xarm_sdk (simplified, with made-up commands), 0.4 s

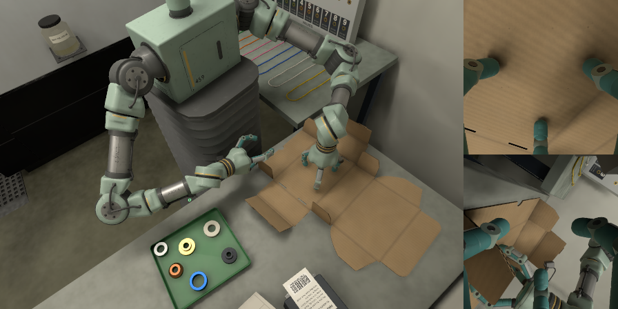R 303 6 84, 3 94 -34, 1 34 94, 73, tips 0 -45 147, 39 22 147, -38 22 146. L 485 103 17, 0 -1 -100, 52 86 -1, 96, tips 0 56 146, 49 -28 146, -48 -28 146. Base. Camera 719 -405 869, -49 34 -80, 68 72 -12
right.set_servo_cartesian([303.2, 6.3, 83.7, 110.1, 0.1, 178.5])
right.set_gripper_position(438)
right.move_thumb(0.0, -44.9, 146.7)
right.move_index(38.8, 22.1, 146.5)
right.move_middle(-38.2, 22.4, 146.1)
left.set_servo_cartesian([484.8, 102.7, 16.8, -179.4, 0.1, 148.8])
left.set_gripper_position(572)
left.move_thumb(0.0, 56.4, 146.4)
left.move_index(48.7, -27.6, 146.1)
left.move_middle(-47.7, -27.6, 146.3)
base.move(0.0, 0.0, 0.0)

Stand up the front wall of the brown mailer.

right.set_servo_cartesian([323.2, 5.9, 111.4, 109.8, 0.1, 178.5])
right.set_gripper_position(441)
right.move_thumb(0.0, -44.4, 146.3)
right.move_index(39.2, 22.2, 146.6)
right.move_middle(-38.5, 22.7, 146.1)
left.set_servo_cartesian([483.6, 104.1, 7.4, -179.8, -0.3, 148.7])
left.set_gripper_position(581)
left.move_thumb(0.0, 56.1, 146.9)
left.move_index(48.4, -28.2, 146.8)
left.move_middle(-49.8, -28.7, 146.3)
base.move(0.1, 0.0, 0.0)
